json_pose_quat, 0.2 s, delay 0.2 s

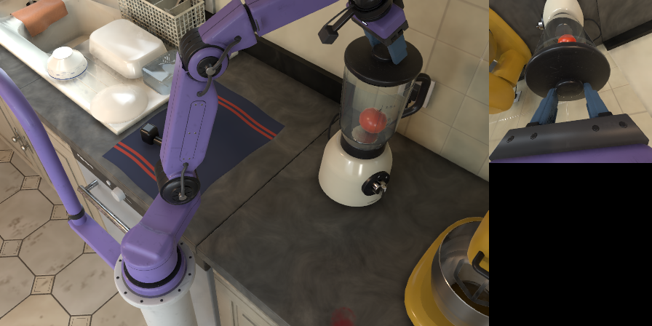R 517 -149 413, 48 -13 -86, 27 96 0, 50. Camera -216 -473 971, 47 45 -76, 68 -74 -2
{"arm": {"position": [0.517, -0.149, 0.413], "rotation": [0.258, 0.133, 0.956, -0.034], "gripper": 0.050}}

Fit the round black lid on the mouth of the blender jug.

{"arm": {"position": [0.518, -0.149, 0.399], "rotation": [0.255, 0.132, 0.957, -0.038], "gripper": 0.040}}
